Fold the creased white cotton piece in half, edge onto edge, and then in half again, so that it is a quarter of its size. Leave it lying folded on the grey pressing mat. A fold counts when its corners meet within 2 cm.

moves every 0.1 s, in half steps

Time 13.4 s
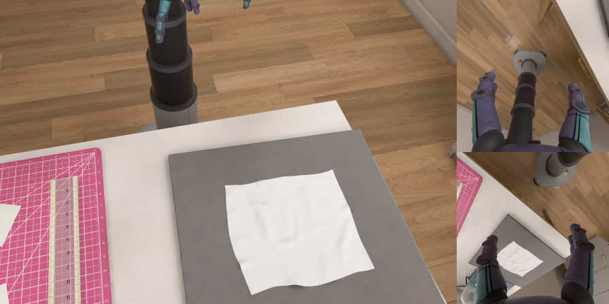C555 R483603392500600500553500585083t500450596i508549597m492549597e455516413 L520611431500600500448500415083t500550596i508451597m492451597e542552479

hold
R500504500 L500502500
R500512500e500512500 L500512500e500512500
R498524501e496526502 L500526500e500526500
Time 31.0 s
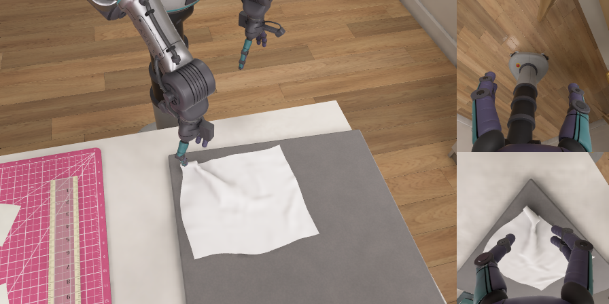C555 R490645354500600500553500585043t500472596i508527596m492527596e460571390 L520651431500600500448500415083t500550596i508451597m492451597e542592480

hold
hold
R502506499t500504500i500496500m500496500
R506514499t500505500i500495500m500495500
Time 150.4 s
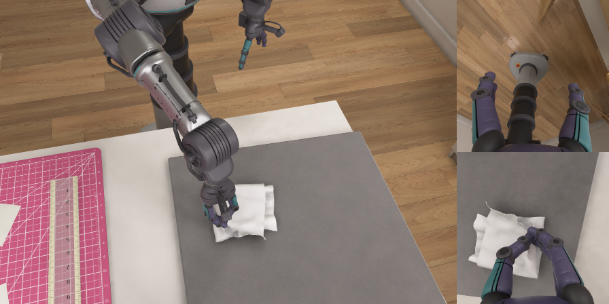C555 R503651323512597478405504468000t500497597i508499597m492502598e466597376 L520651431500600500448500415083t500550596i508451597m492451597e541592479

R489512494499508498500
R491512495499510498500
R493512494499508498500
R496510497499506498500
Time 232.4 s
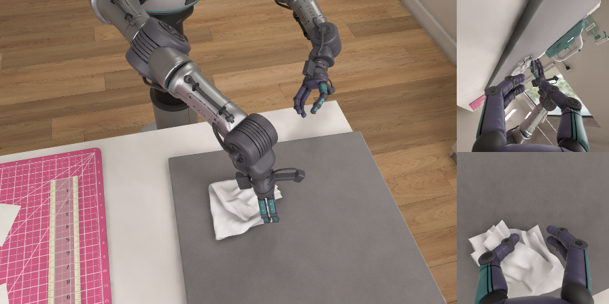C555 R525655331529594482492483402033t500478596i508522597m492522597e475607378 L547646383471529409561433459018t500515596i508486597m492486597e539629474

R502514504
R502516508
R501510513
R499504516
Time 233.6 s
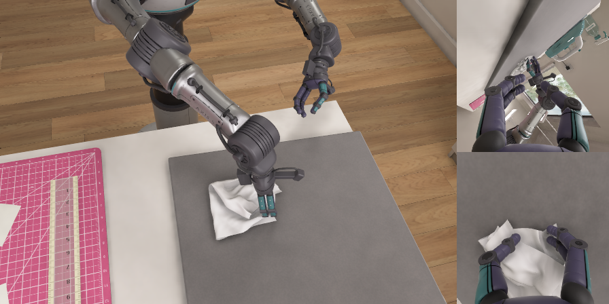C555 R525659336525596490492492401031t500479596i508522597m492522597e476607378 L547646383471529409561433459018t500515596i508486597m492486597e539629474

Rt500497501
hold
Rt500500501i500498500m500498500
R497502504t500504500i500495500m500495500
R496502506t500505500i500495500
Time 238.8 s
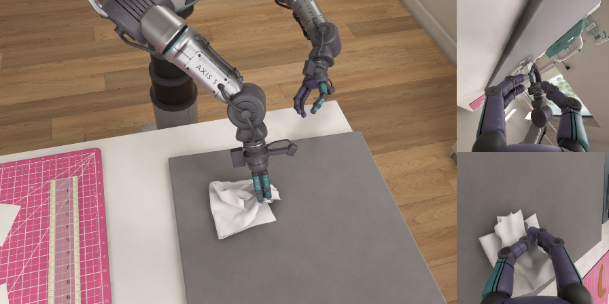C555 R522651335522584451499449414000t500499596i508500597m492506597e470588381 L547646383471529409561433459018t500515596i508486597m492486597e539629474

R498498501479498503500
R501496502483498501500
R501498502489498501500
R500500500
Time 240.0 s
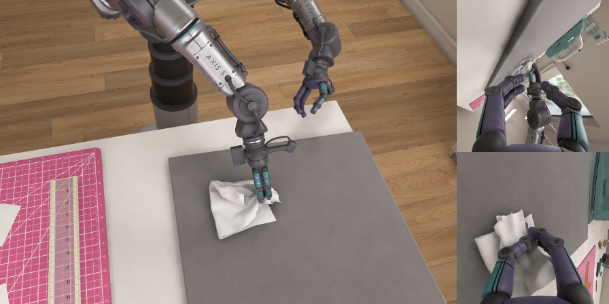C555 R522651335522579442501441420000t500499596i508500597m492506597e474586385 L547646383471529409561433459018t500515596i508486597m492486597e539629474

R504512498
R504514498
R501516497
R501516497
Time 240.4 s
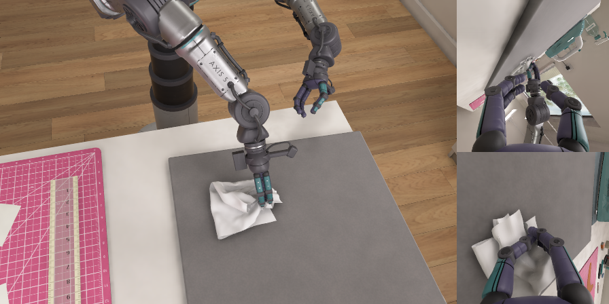C555 R522654334522579442501441419000t500499596i508500597m492506597e475588384 L547646383471529409561433459018t500515596i508486597m492486597e539629474

R502512499
R500510500
R497506504e498504496
R494502507
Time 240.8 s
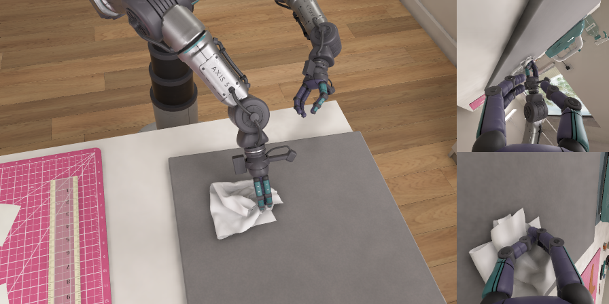C555 R522656334522579442501441420000t500499596i508500597m492506597e476589384 L547646383471529409561433459018t500515596i508486597m492486597e539629474

R493500508
R494500507
R494500507
R492500506
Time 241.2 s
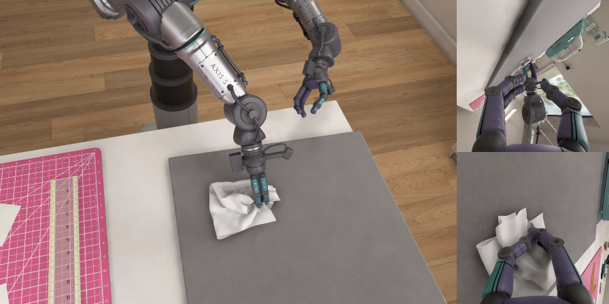C555 R521657336522579442501441419000t500499596i508500597m492506597e476588385 L547646383471529409561433459018t500515596i508486597m492486597e539629474

R493500508
R494500507
hold
R499498503
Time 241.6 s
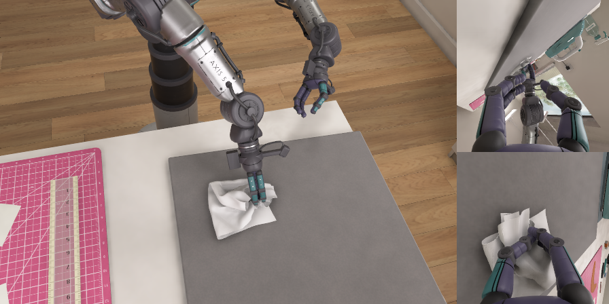C555 R520657337522579442501441420000t500499596i508500597m492506597e476587385 L547646383471529409561433459018t500515596i508486597m492486597e539629474

hold
hold
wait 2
R500498500t500516490i500486492m500486493
R498494501t500508494i500493495m500492496
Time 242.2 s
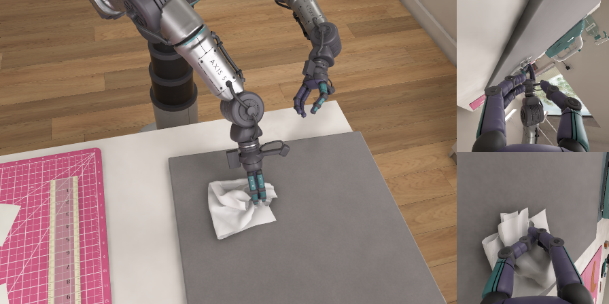C555 R520656337522579442501441419000t500499596i508500597m492506597e476586385 L547646383471529409561433459018t500515596i508486597m492486597e539629474

R499490503t500493499i500508499m500504499
R499488503t500483500i500518499m500512499
R498484501t500481501i500520500m500513500
R498482501500502500500t500485501i500516500
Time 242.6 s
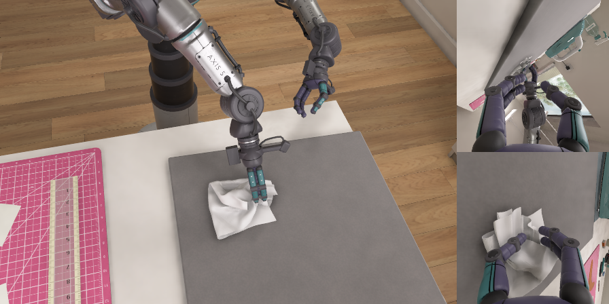C555 R520653337522579442501441420020t500484596i508515597m492516596e475585386 L547646383471529409561433459018t500515596i508486597m492486597e539629474

R500484500503506496500t500494500i500507500
R500486500506512495500i500502500m500502500
R497486499509516491500i500499500
R497484499510518489500
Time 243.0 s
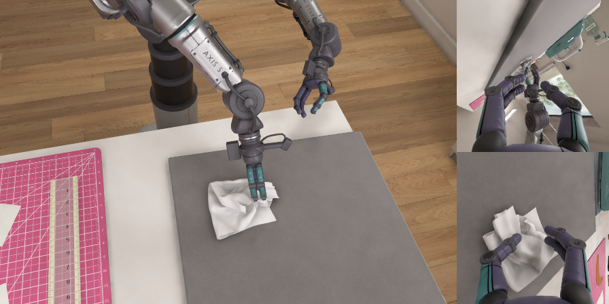C555 R519650337520581444489445417027t500480596i508519597m492519597e473583385 L547646383471529409561433459018t500515596i508486597m492486597e539629474

R498482501510520489500
R499484503510522489500
R501486502510522489500
R500486500510520489500
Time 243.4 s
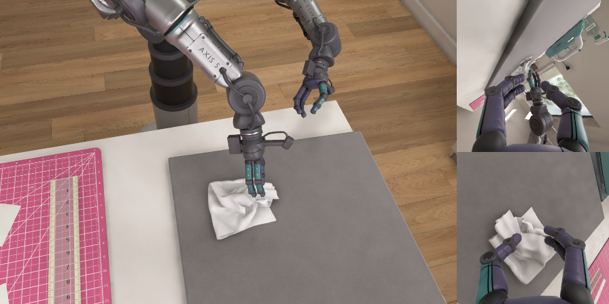C555 R519647338519583448471454416027t500480596i508518597m492519597e471583385 L547646383471529409561433459018t500515596i508486597m492486597e539629474

R497488499508518489500
R498492501507514492500
R498496501505508496500
hold
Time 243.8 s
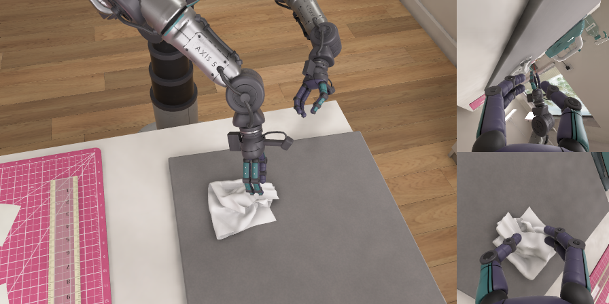C555 R519646337518585450462459417027t500480596i508518597m492519597e470582384 L547646383471529409561433459018t500515596i508486597m492486597e539629474

hold
R504500505503494501500t500501500i500499500m500499500
R507500506505490502500t500503500i500498500m500498500
R508500507506488504500t500508498i500494499m500494499
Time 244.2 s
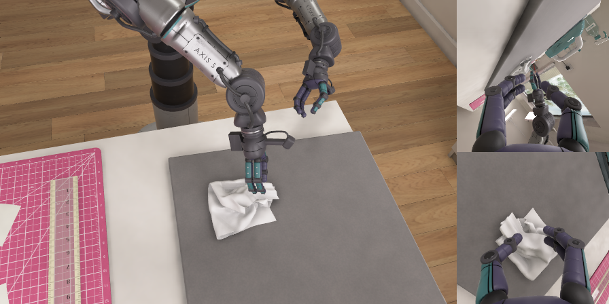C555 R520646338520586453466461414024t500482596i508517597m492518597e469583384 L547646383471529409561433459018t500515596i508486597m492486597e539629474

R509502509507484506500t500501500i500499500m500499500
R511504508509482505500
R510506507511482506500
R510508507511480506500
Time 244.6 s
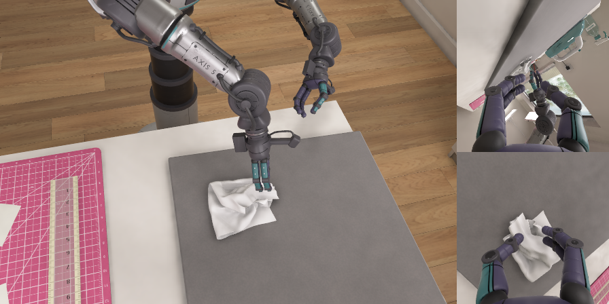C555 R522647340522590463480467408022t500483596i508516596m492517596e468586381 L547646383471529409561433459018t500515596i508486597m492486597e539629474

R510512507511480506500
R507512506513480505500
R506514504513478505500
R505516502511478506500
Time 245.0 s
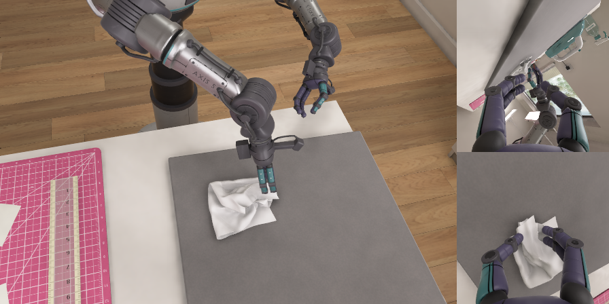C555 R524650341523594475497475403023t500483596i508516596m492517596e469591379 L547646383471529409561433459018t500515596i508486597m492486597e539629474

R505516502511478506500
R505516502511478506500
R504516500511478506500
R503514501511480506500
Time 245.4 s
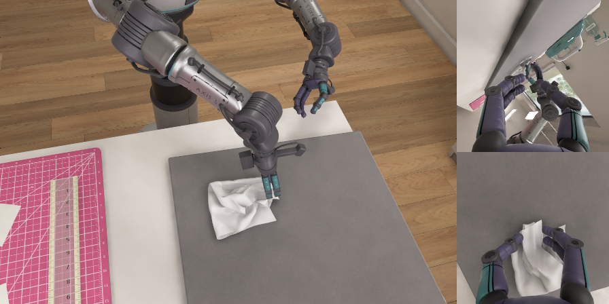C555 R525654342522597488515484402023t500483596i508516596m492517597e471598378 L547646383471529409561433459018t500515596i508486597m492486597e539629474

R501512502511482506500
R501512502511482504500
R502512499509484505500
R502510499507486506500
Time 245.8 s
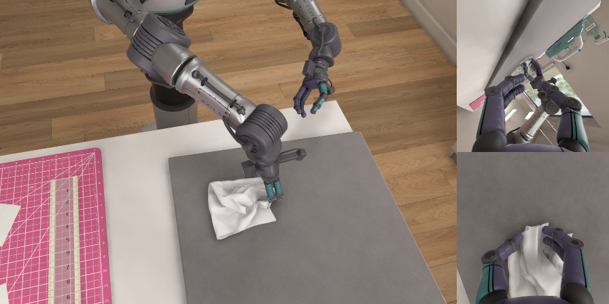C555 R525657342519598498528493404023t500483596i508516596m492517597e476605379 L547646383471529409561433459018t500515596i508486597m492486597e539629474

R501508502506488504500
hold
R500500500
hold
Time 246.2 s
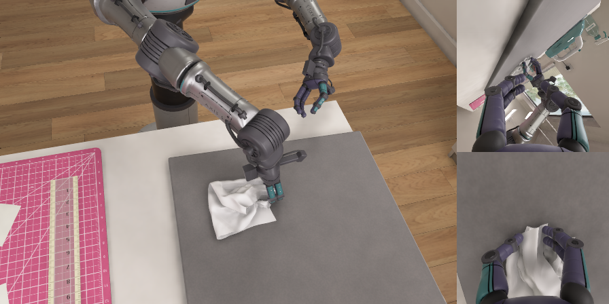C555 R526658342518598501532495405023t500483596i508516596m492517597e479609380 L547646383471529409561433459018t500515596i508486597m492486597e539629474

hold
R498502501497500499500
hold
R498500501497500499500
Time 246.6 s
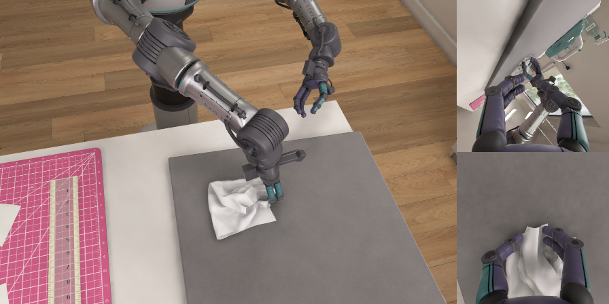C555 R526658342518598499532493405023t500483596i508516596m492517597e478608380 L547646383471529409561433459018t500515596i508486597m492486597e539629474

hold
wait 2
Rt500503500i500497500m500497500
Rt500504500i500496500m500496500
Rt500504500i500496500m500496500
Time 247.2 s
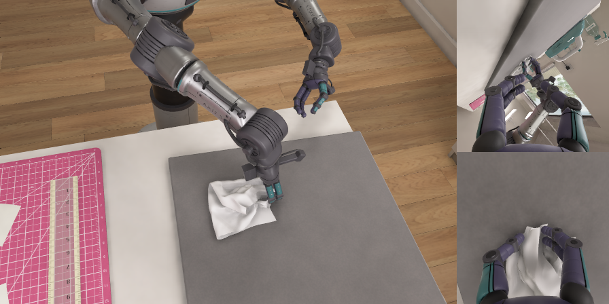C555 R525658342519598499532493405019t500485596i508514597m492515597e477607379 L547646383471529409561433459018t500515596i508486597m492486597e539629474

Rt500504500i500496500m500496500
Rt500504500i500496500m500496500
R497498499t500504500i500496500m500496500
Rt500504500i500495500m500495500
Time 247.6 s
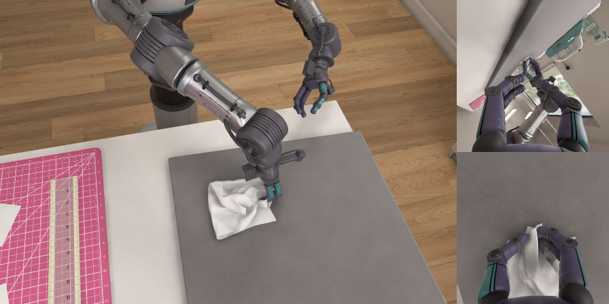C555 R525658342519598499532493405010t500489596i508510597m492511597e477607379 L547646383471529409561433459018t500515596i508486597m492486597e539629474

Rt500504500m500495500
Rt500504500i500495500m500495500
Rt500505500i500495500m500495500
R500500500t500505500i500495500m500495500
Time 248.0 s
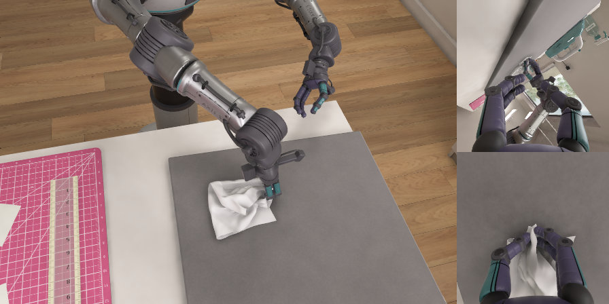C555 R525658342519598499532493405002t500493596i508506597m492506597e477607379 L547646383471529409561433459018t500515596i508486597m492486597e539629474

Rt500505500i500494500m500494500
Rt500506499i500493499m500494499
Rt500503499i500492499m500492499
Rt500507497i500494497m500493497
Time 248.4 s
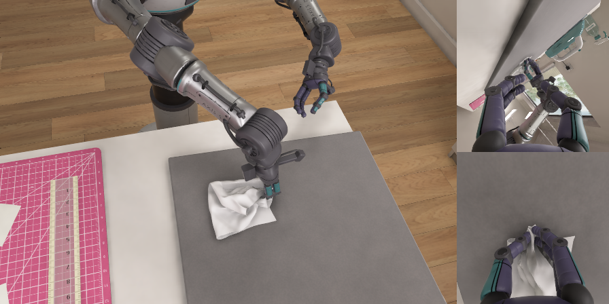C555 R525658342519598499532493405000t500493598i508503599m492504599e477607379 L547646383471529409561433459018t500515596i508486597m492486597e539629474

Rt500513494i500490495m500489495
Rt500519490i500487492m500486492
R500498500i500486492m500485492
R500492500t500518490
R499488503498500501500
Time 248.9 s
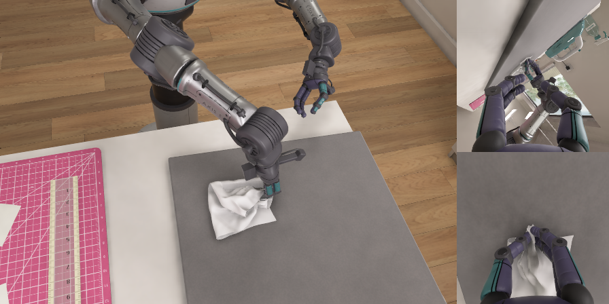C555 R525657342518598499532493405000t500494597i508502598m492504598e477607379 L547646383471529409561433459018t500515596i508486597m492486597e539629474

R497486504496500502500
R497484504
R497482504497500504500
R496480506
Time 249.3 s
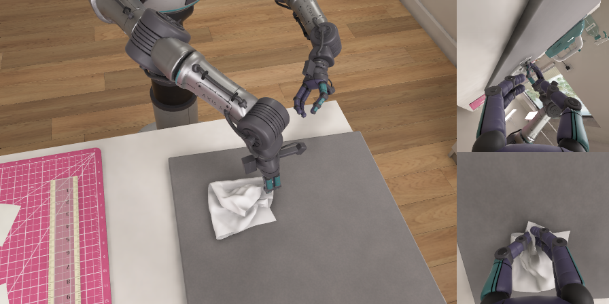C555 R525653343516599496532491406000t500494597i508502598m492504598e476603379 L547646383471529409561433459018t500515596i508486597m492486597e539629474

R495480509496500502500
R493480510496502502500
R493480512
R494482511499500503500
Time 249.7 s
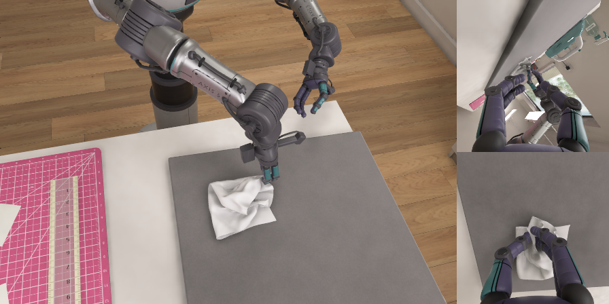C555 R523649345515599494531490406000t500494597i508502598m492504598e473597379 L547646383471529409561433459018t500515596i508486597m492486597e539629474

R494484511497500504500
R493488512e485486496
R493490510e483490497
R496492506e493494499
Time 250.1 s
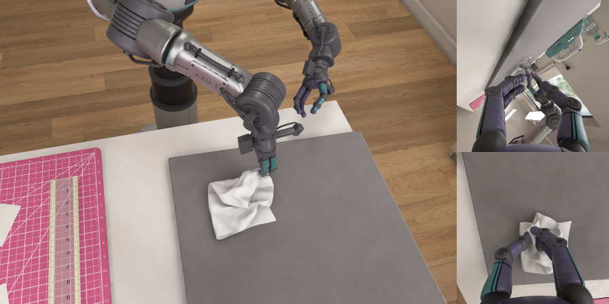C555 R522647347514599493531489406000t500494597i508502598m492504598e470594378 L547646383471529409561433459018t500515596i508486597m492486597e539629474

hold
R498498501
R498498501498500501500
hold
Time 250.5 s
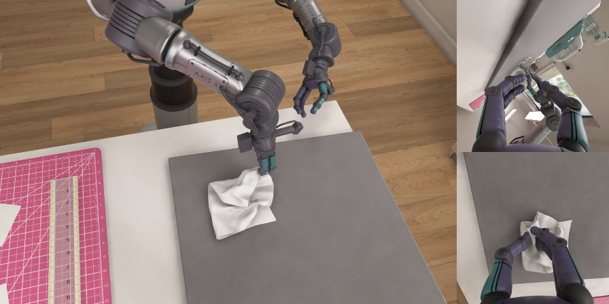C555 R522646347513599493531489406000t500494597i508502598m492504598e469594378 L547646383471529409561433459018t500515596i508486597m492486597e540629474

hold
R499498503
R498496505496500497500
R497494508492502497500
R494494511492502497500
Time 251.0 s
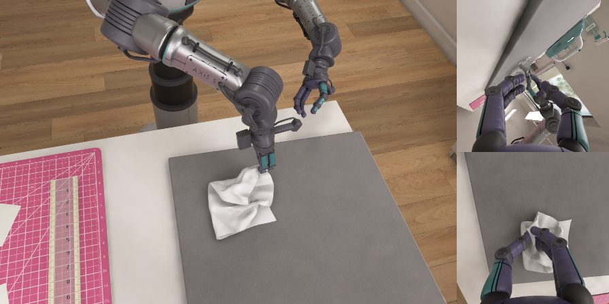C555 R521646348515598490531485406000t500494597i508502598m492504598e468591378 L547646383471529409561433459018t500515596i508486597m492486597e540629474

R495496513491502495500
R493496514489502496500
R493496514489502496500
R494498516489504496500
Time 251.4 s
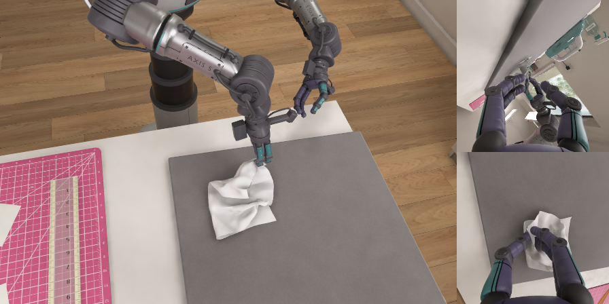C555 R520645351517597482529477407000t500494597i508503598m492504598e464587379 L547646383471529409561433459018t500515596i508486597m492486597e540629474

R495498518487504495500
R495500518487502495500
R493502519487502495500
R491502519487502495500
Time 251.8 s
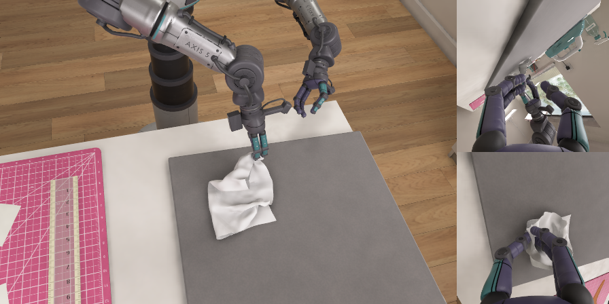C555 R519645355521594472525467409000t500494597i508503598m492504598e462582381 L547646383471529409561433459018t500515596i508486597m492486597e540629474

R491504519489504494500e495482509
R493506519489504494500e498484510
R493506519487502495500
R493508519487502495500
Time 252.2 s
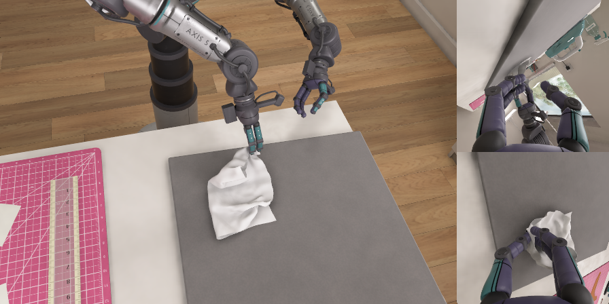C555 R518646359524590462522457412000t500494597i508503598m492504598e462578384 L547646382471529409561433459018t500515596i508486597m492486597e539629474

R494510516487504495500
R495510513489504496500
R495510513489502496500
R494510511489502496500
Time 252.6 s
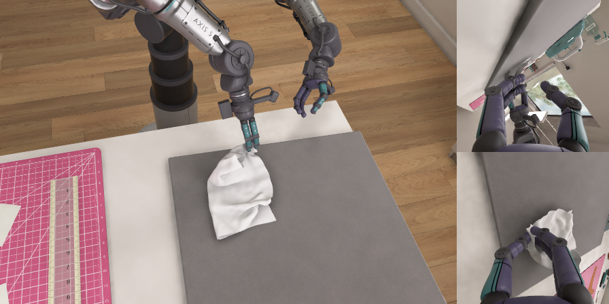C555 R517649362526585454518449416000t500494597i508502598m492504598e465575388 L547646383471529409561433459018t500515596i508486597m492486597e539629474

R496510511489502496500
R497510508491502495500
R499510507492502497500
R498510505492502497500
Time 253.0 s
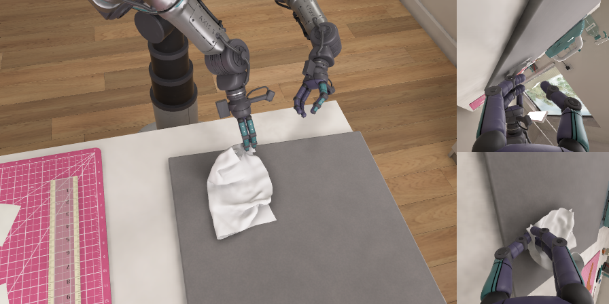C555 R516651363527581448516443420000t500494597i508502598m492504598e467575389 L547646383471529409561433459018t500515596i508486597m492486597e539629474

R500506504
hold
hold
hold
